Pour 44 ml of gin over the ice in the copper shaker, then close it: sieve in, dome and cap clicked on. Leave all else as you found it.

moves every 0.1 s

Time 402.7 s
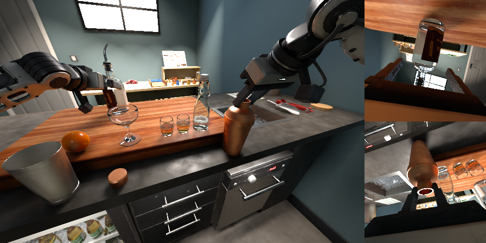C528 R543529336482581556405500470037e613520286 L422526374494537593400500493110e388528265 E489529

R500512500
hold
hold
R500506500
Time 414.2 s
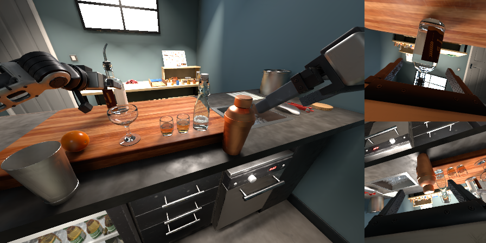C528 R551521310480573565405500470110e622522272 L422526374494537593400500493110e388528265 E489529

hold
hold
hold
hold
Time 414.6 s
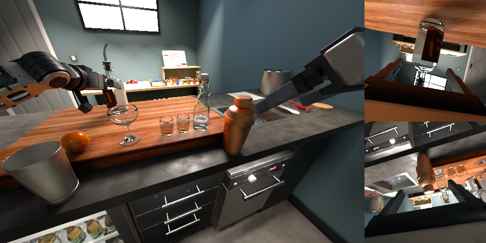C528 R551521310480573565405500470110e622522272 L422526374494537593400500493110e388528265 E489529

done
